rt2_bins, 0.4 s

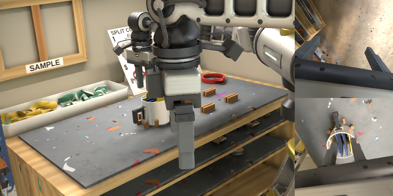R 405 -346 1002, 0 0 -100, 64 -77 0, 34. L 359 317 1119, 0 0 -100, 0 100 0, 110. Base. Camera 410 838 1377, -1 -94 -33, -100 3 -7

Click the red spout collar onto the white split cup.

0 81 64 129 129 128 162 0 128 128 128 128 128 128 0 128 128 128
